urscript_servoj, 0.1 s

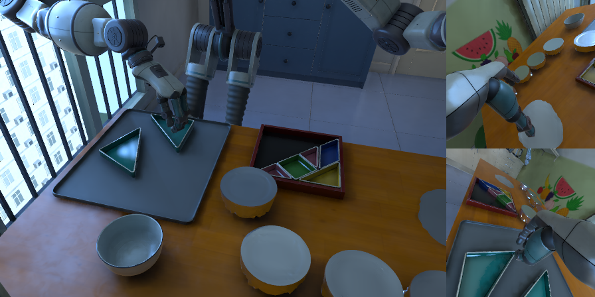R joints 62 42 -80 129 35 -51 19, 430 70 92, 7 12 -99, 36 92 13, 14, tips 21 40 153, 30 75 154, 6 75 154. L joints -1 48 54 98 73 -86 -34, 420 764 230, 0 0 -100, -98 18 0, 119, tips 21 13 152, 30 -130 154, 6 -130 154. Torso joints 506. Camera 1086 469 596, -74 -29 -62, -38 93 2
servoj([1.0903, 0.7337, -1.3979, 2.2572, 0.6191, -0.8854, 0.3235]) # right
rq_move(224) # right
set_thumb([0.021, 0.040, 0.153]) # right
set_index([0.030, 0.075, 0.154]) # right
set_middle([0.006, 0.075, 0.154]) # right
servoj([-0.0175, 0.8398, 0.9342, 1.7104, 1.2685, -1.4964, -0.5978]) # left
rq_move(0) # left
set_thumb([0.021, 0.013, 0.152]) # left
set_index([0.030, -0.130, 0.154]) # left
set_middle([0.006, -0.130, 0.154]) # left
set_torso([0.506])

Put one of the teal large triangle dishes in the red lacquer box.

servoj([1.1338, 0.8197, -1.4101, 2.2387, 0.7496, -0.8093, 0.2182]) # right
set_thumb([0.021, 0.041, 0.153]) # right
servoj([-0.0181, 0.8400, 0.9333, 1.7101, 1.2675, -1.4964, -0.5979]) # left
